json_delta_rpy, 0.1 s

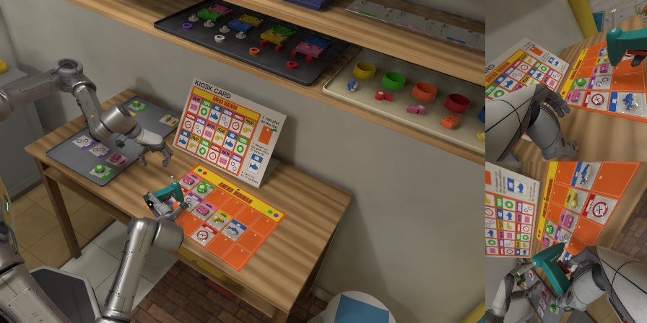R 530 -152 126, -11 99 2, 48 7 -88, 42, tips 14 26 137, 29 105 137, 5 63 129, -14 65 127. L 602 50 84, 0 0 -100, -95 31 0, 54, tips 13 -16 134, 26 -86 135, 7 -85 135, -11 -43 71. Base. Camera 282 -952 1063, 43 60 -68, 86 -51 9

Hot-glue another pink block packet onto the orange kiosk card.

{"right": {"position": {"x": -0.2, "y": 3.5, "z": -9.2}, "grip": 0.27}, "left": {"position": {"x": 7.7, "y": 21.6, "z": 0.1}, "rotation": {"roll": 0.2, "pitch": -0.3, "yaw": -3.4}}}
